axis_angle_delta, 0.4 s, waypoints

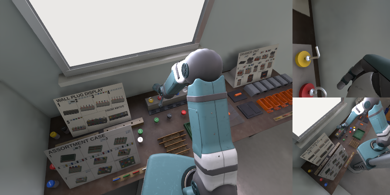R 593 211 169, 43 -28 -86, 55 84 0, 14, tips 15 26 124, 15 68 125, 6 43 74. Base. Camera 11 189 910, 56 12 -82, 21 -98 0

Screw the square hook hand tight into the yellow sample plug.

position: -0.6 0.7 -0.1; rotation: 0.41 0.73 -0.55 7.2; gripper: 3.3; thumb: 0.0 -1.3 0.0; index: 0.0 1.2 0.0; middle: 0.0 0.0 0.0
base: 0.0 0.0 0.0
